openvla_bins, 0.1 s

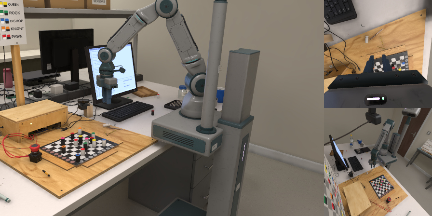R -270 -36 1458, -6 95 32, 71 27 -66, 23. Base. Camera 622, 6 -94 -33

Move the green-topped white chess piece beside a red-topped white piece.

121 143 116 128 130 129 54 128 128 128
